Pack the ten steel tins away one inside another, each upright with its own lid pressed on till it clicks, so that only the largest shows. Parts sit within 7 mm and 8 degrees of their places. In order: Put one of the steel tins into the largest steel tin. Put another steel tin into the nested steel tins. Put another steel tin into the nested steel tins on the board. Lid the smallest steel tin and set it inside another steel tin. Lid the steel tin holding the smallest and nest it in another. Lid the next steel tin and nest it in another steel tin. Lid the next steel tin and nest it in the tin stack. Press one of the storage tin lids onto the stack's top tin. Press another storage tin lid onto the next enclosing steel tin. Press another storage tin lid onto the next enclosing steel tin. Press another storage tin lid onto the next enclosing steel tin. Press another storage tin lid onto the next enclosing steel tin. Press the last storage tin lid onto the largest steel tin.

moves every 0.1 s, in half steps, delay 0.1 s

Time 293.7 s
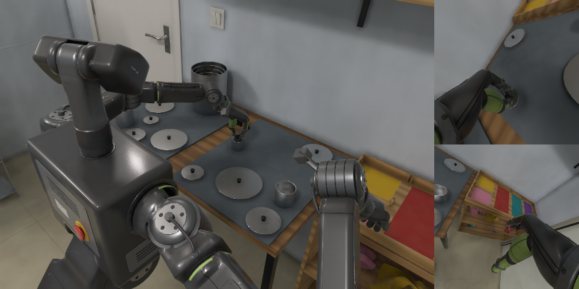C537 R571638359500600500587500550096t515488623i521606624m504606625r487607622l472604602e535626282 L526688517501600500404501473005t513463624i524446625m506439625r490457556l478458551e429632496

hold
Lt503482494i498507497m500510496
L496516501
L496512499
L496506501
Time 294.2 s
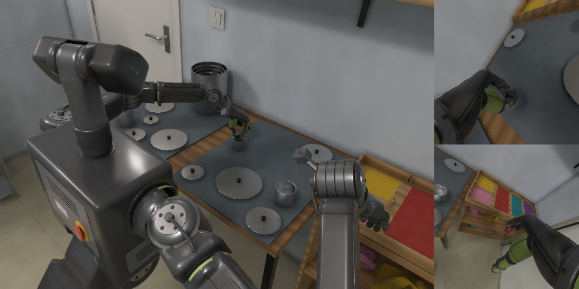C537 R571638360500600500587500550096t515488623i521606624m504606625r487607622l472604602e535626282 L526688517500600500404500473005t513463624i523446625m506439625r490457556l478458551e429632496

L494500502
L496496501
L498494501
L498488501
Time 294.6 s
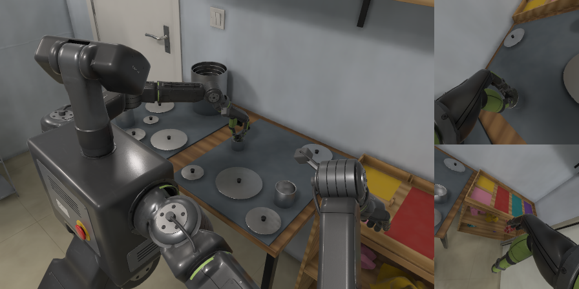C537 R572638360499600500587500550096t515488623i521606624m504606625r487607622l472604602e535626282 L526688517500600500404500473005t514463624i523446625m506439625r490457556l478458551e429632496

L498478499
L496466499
L497456497
L503450487e501468502
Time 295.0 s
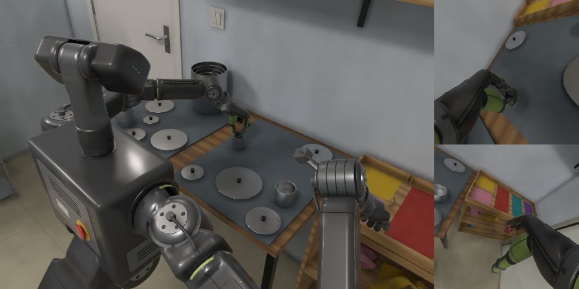C537 R571638360499600500587500550096t515488623i521606624m504606625r487607622l472604602e535626282 L526681517500600500404500473005t514463624i523446625m506439626r490457556l478458551e428629496

L509446473e506470500
L514442453e510470499
L518442439e516468498
L518446437
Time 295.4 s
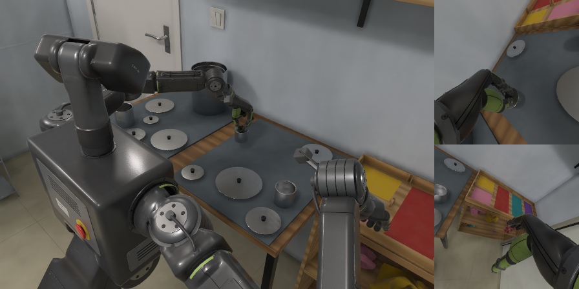C537 R571638360499600500587500550096t515488623i521606624m504606625r487607622l472604602e535626282 L529671510500600500404500473005t514463624i523446625m506439626r490457556l478458551e429624496

L517454441
L524462437
L532470427
L538472415
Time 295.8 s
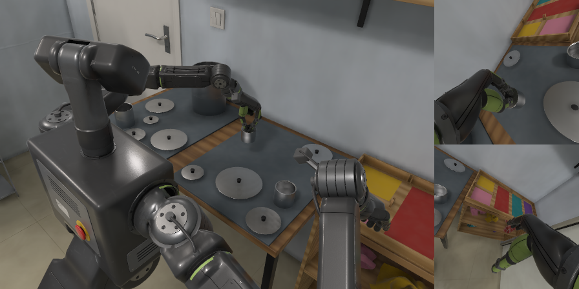C537 R571638360500600500587500550096t515488623i521606624m504606625r487607622l472604602e535627282 L534663496500600500404500473005t514463624i523446625m506439626r490457556l478458551e433619495

L540472406
L540472406e556474470
Re498498501 L541476408e559472465
L541480410
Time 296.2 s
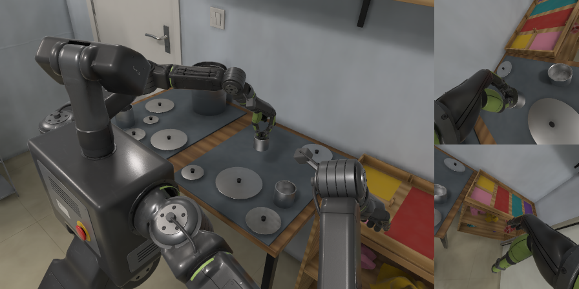C537 R572638360499600500587500550096t515488623i521606624m504606625r487607622l472604602e535627283 L543658476500600500404500473005t514463624i523446625m506439626r490457556l478458551e444615490

L540480412
L536488421
L535490430
L528500444t501483494
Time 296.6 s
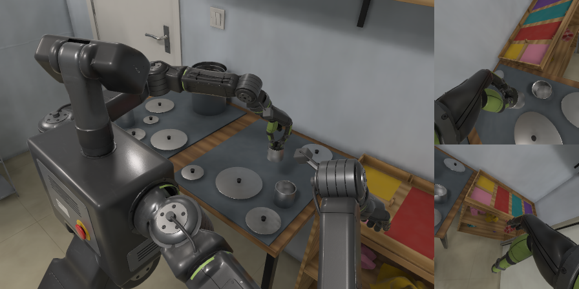C537 R572638360500600500587500550096t515488623i521606624m504606625r487607622l472604602e535626282 L553655458500600500404500473005t514463624i523446625m506439626r490457556l478458551e456612482

L524510452
L521524450
L522532446e537510463
L517538458e525514472
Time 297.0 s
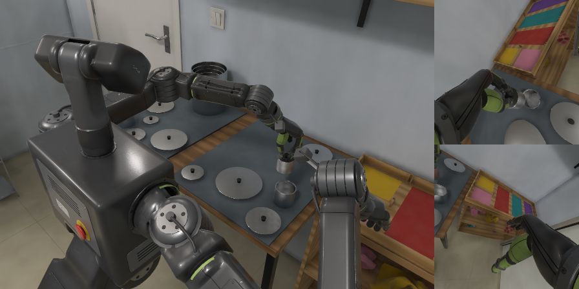C537 R571638360500600500587500550096t515488623i521606624m504606625r487607622l472604602e535626282 L559658447500600500404500473005t514463624i523446625m506439626r490457556l478458551e464613475

L510540476e514516484
L500538492e507520494
L495530497
L496516499t501483493i499506498
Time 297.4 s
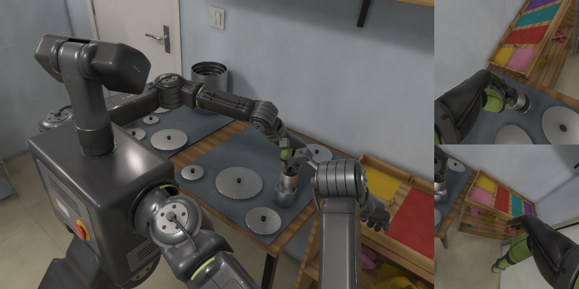C537 R572638360500600500587500550096t515488623i521606624m504606625r487607622l472604602e535626282 L561667442500600500404500473005t514463624i523446625m506439626r490457556l478458551e468616471

hold
hold
hold
hold
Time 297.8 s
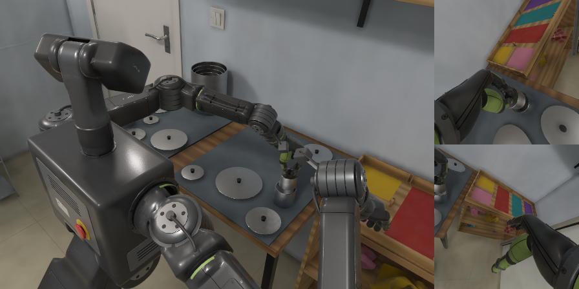C537 R571638360499600500587500550096t515488623i521606624m504606625r487607622l472604602e535626282 L561669442500600500404500473005t514462624i524447625m506439626r490457556l478458551e468618471

L496502501501500502500
L496508501502500506500
L496512499
L496512499
L496512501
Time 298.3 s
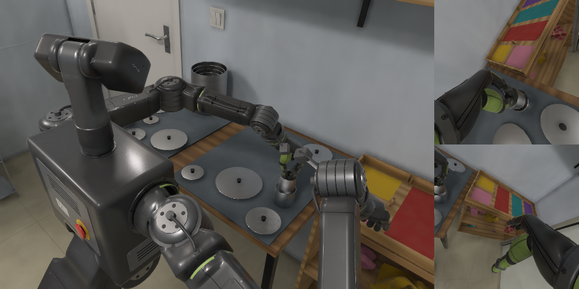C537 R572638360499600500587500550096t515488623i521606624m504606625r487607622l472604602e535626282 L561671442497600501404498473005t514462624i524447625m506439626r490457556l478458551e469619470

L499510502
hold
L498500499
hold
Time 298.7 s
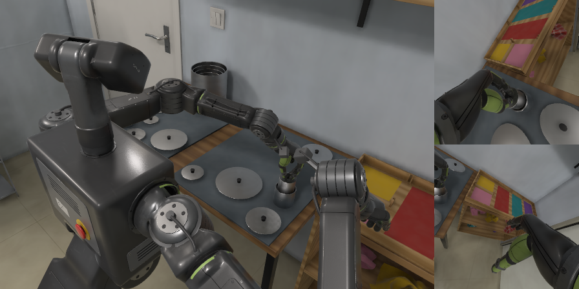C537 R571638360500600500587500550096t515488623i521606624m504606625r487607622l472604602e535626282 L561673443497600501404498473005t514462624i524447625m506439626r490457556l478458551e469620470

hold
hold
L496510499
L494524500
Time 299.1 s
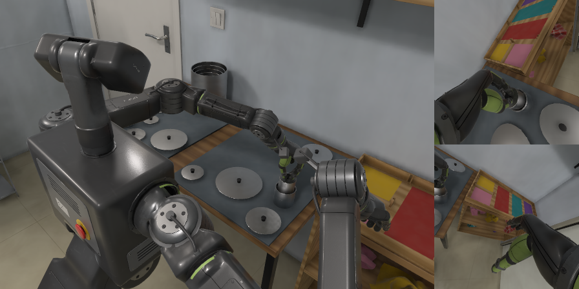C537 R571638360500600500587500550096t515488623i521606624m504606625r487607622l472604602e535626282 L561673442498600501404498473005t514462624i524447625m506439626r490457556l478458551e469620470

L492538500501500498500e500542500
L494542500
L496540499
L496532499
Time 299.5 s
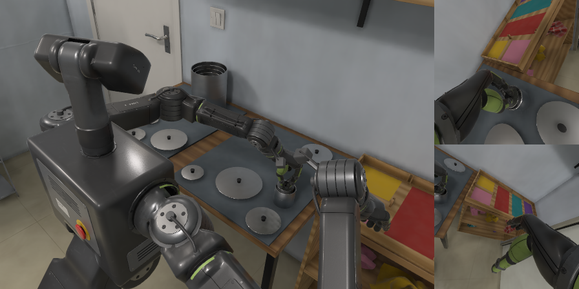C537 R571638360499600500587500550096t515488623i521606624m504606625r487607622l472604602e535626282 L560682442498600501404499473005t514462624i524447625m506439626r490457556l478458551e468627470

L496524499
L496516501e503520495
hold
L496502501
